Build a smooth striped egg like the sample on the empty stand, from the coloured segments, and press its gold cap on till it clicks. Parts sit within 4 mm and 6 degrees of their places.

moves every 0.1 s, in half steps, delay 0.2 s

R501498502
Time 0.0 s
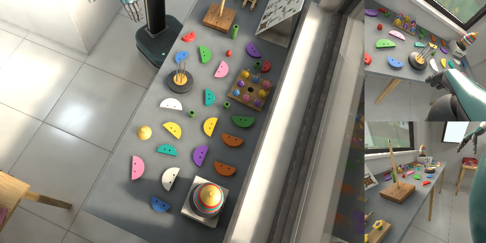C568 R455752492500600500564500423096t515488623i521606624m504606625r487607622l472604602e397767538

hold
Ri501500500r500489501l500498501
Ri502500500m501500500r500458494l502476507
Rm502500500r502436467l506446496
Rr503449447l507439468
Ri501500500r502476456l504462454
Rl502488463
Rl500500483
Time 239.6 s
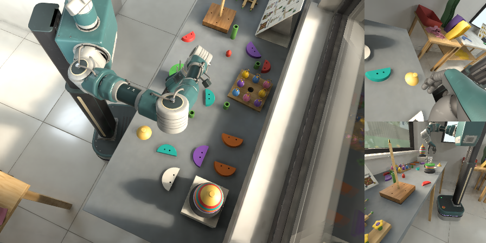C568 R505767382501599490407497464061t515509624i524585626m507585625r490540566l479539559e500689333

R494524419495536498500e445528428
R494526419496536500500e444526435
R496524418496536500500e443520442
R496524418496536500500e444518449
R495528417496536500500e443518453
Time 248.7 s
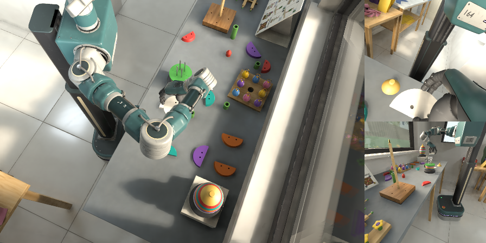C568 R500765379489597479410499543050t515515624i524580625m507580625r490543556l479542551e490697317

R501476590e542488564
R504482591e542490569
R506486590e539496570
R508490591502498499500e534500575
R509496588e531504578
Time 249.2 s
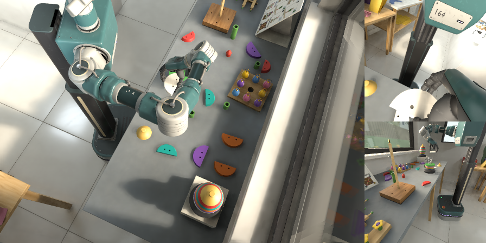C568 R501758406489597478409499542050t515515624i524580625m507580625r490543556l479542551e504693338

R510496590e528506580
R511500587e524508581
R510514570499498498500
R506526548
R502530523
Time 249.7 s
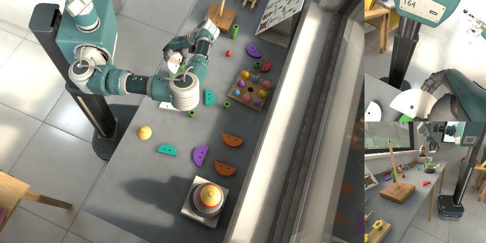C568 R504757427489597478409499541050t515515624i524580625m507580625r490543556l479542551e510694356

R499528507502500499500
R498518501
hold
hold
hold
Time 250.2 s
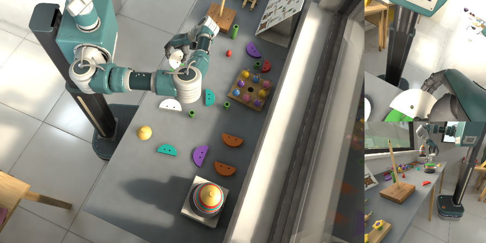C568 R505764434490597478408499540050t515515624i524580625m507580625r490543556l479542551e512699363

R498500501
R498502501501500497500
R498504501
R497504499
R497504499502500499500
R498504501
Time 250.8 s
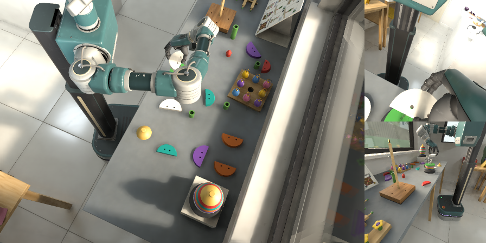C568 R505765434491597479408500540050t515515624i524580625m507580625r490543556l479542551e512699362

hold
R499502503
R497502503
R497504503
hold
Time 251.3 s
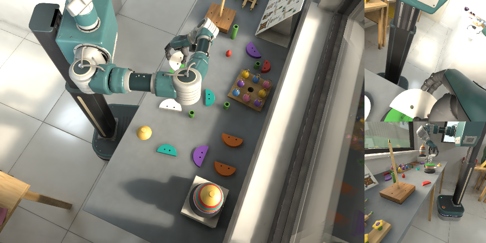C568 R505766433491598480408500540050t515515624i524580625m507580625r490543556l479542551e512700362

R498502501
R498502501e500496500
R498504501
R499504503
R496504502
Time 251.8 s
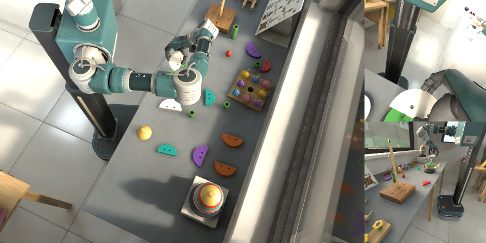C568 R505767433491598480408500540050t515515624i524580625m507580625r490543556l479542551e512699362

R496504502
R498504501
R499506503
R499508503
R499508503
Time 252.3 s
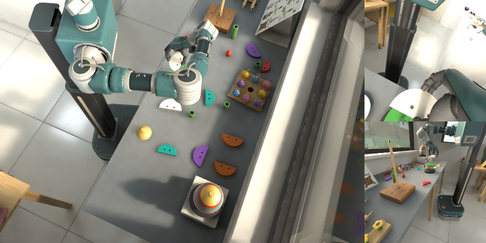C568 R505768433491598480408500540050t515515624i524580625m507580625r490543556l479542551e512700362

R498506501
R498506501501500502500
R498508501
R501508502501500502500
R501508502501500502500
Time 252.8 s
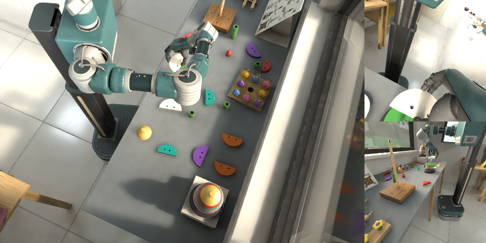C568 R505770433490598480408499540050t515515624i524580625m507580625r490543556l479542551e512702362

R501506502502500504500
R500506500
R500508500501500502500
R500508500501500502500
R501506502499500503500
